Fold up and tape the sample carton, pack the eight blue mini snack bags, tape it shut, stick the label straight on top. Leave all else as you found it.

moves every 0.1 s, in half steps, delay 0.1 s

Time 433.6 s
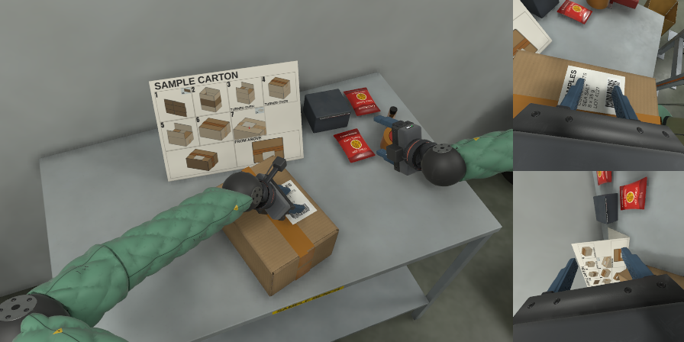C552 R579711439462546580521589459080e722648399 L528740410560571537554497416053e428652293

hold
L501502498498500499509
hold
hold
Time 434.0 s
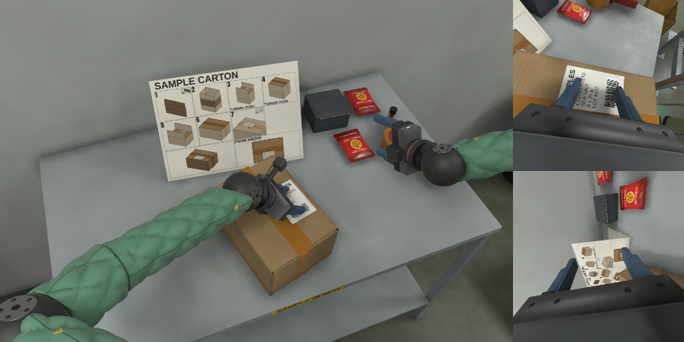C552 R579711439462546580521589459080e722648399 L528740410561571536554497416061e428652293

L501500498
L501500498499500502509
L501502498
hold
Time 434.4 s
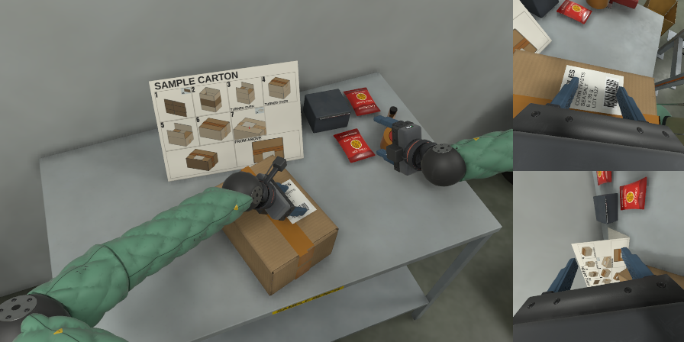C552 R579711439462546580521589459080e722648399 L528740410560571536554497416070e429652293

hold
L501500498500500500509
hold
L501502498
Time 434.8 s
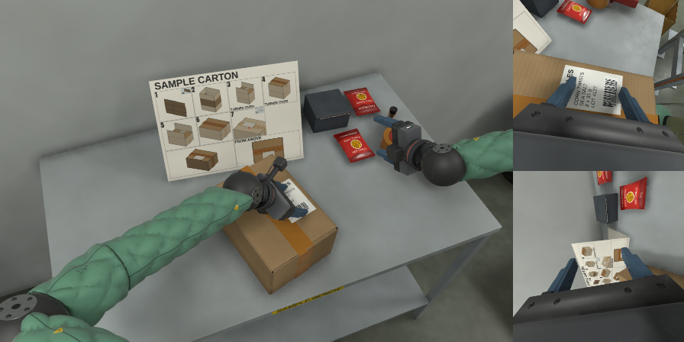C552 R579711439462546580521589459080e722648399 L528740410560571537554497416079e429652293

hold
L501502498500500500509
hold
hold
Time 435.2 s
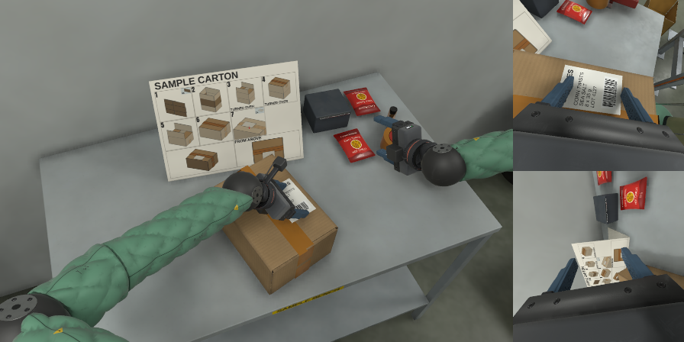C552 R579711439462546580521589459080e722648399 L528740410560571537554497416088e429652293

L501500498
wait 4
L501498496
L501494496
L501488498
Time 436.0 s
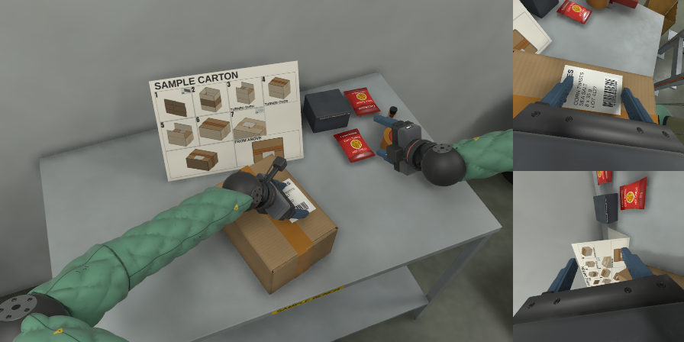C552 R579711439462546580521589459080e722648399 L528740410560571537554497416088e428652293

L501482498500498500503
L504480501
L507482506500500500494
L511486513500500500500
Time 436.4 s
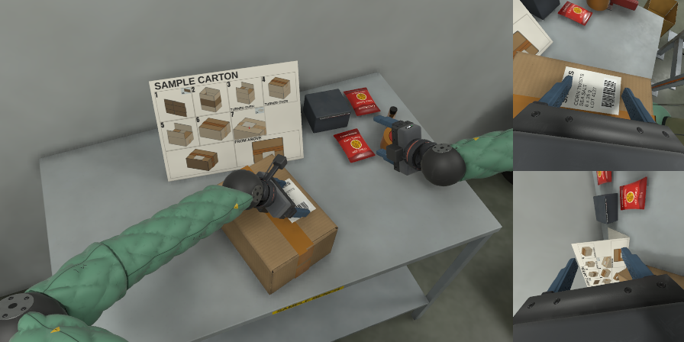C552 R579711439462546580521589459080e722648399 L529737411560571537555497416091e428650293

L512490518500498500492
L513494520
L514496518500498500500
L511500511500498500500
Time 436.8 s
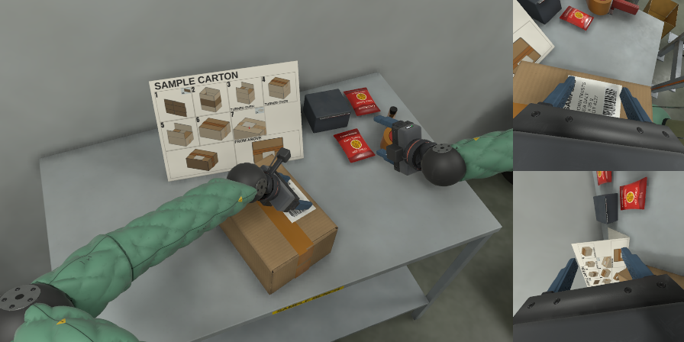C552 R579711439462546580521589459080e722648399 L531736415560571537555497417083e430651297

L507504506
L502506501
L501506498500500500503
hold
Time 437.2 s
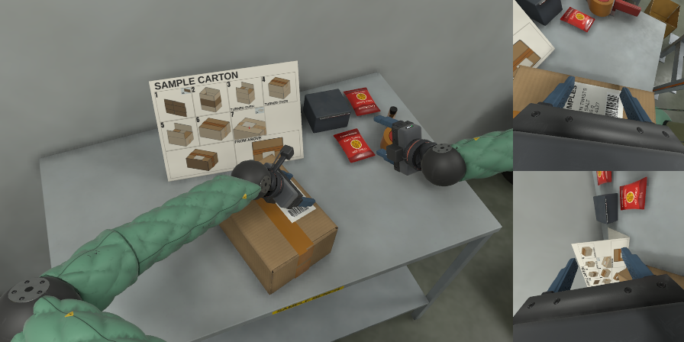C552 R579711439462546580521589459080e722648399 L532738417560571538556497417083e431652299

hold
L501496496500500500496
hold
hold
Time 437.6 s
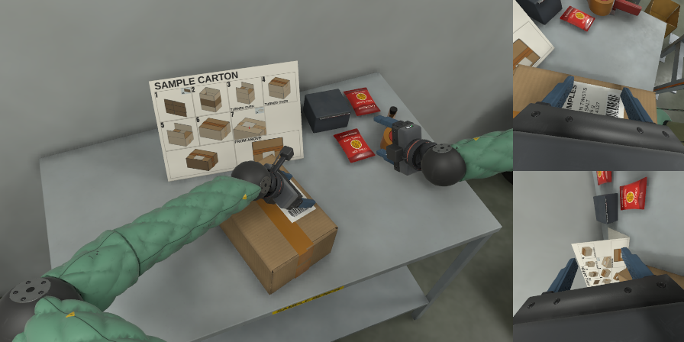C552 R579711439462546580521589459080e722648399 L532738417560571537556496417084e431652299

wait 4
L497498495
hold
hold
L501496498
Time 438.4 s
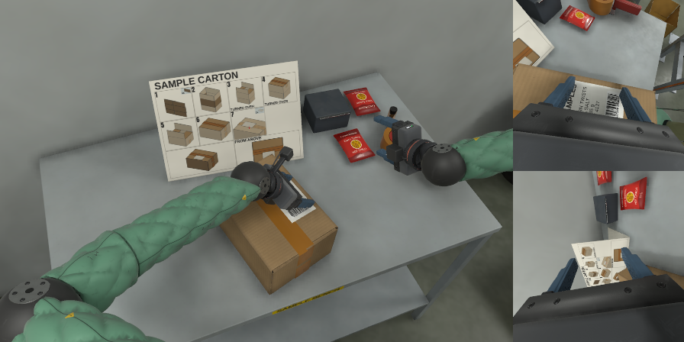C552 R579711439462546580521589459080e722648399 L532738416560571537556496417082e431652298

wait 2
L501502498
L501506498
L501508496
L501506496
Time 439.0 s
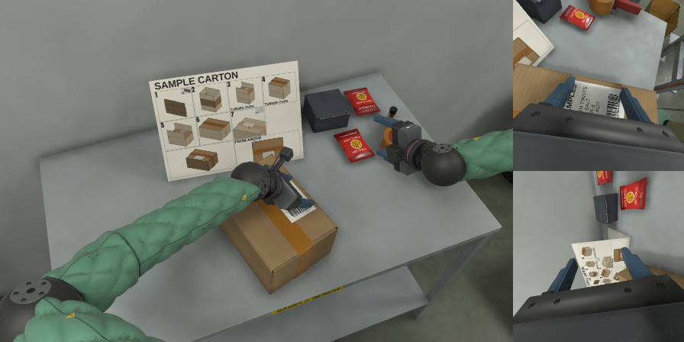C552 R579711439462546580521589459080e722648399 L532739416560571537556496417082e432653299

L501508496
L499508498
L499510496
hold
